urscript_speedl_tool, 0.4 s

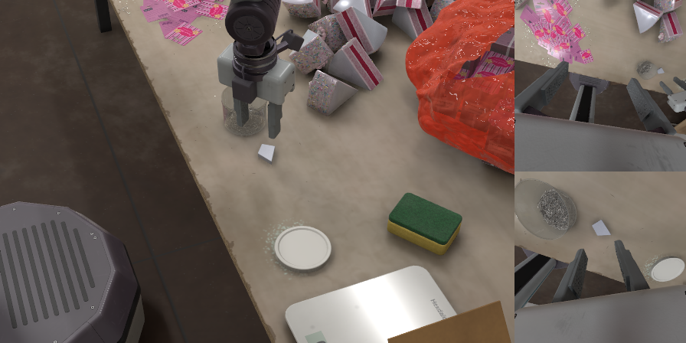R -3 891 999, 3 100 6, 86 0 -50, 47. L -72 673 1328, 0 100 0, 36 0 -93, 104. Camera 964, 0 70 71, 100 1 0

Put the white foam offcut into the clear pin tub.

speedl(in_tool([0.035, 0.004, 0.112, 0.06, 0.09, -0.66]), a=5) # right
rq_move(143) # right
speedl(in_tool([0.000, 0.000, 0.000, 0.00, 0.00, 0.00]), a=5) # left
rq_move(0) # left
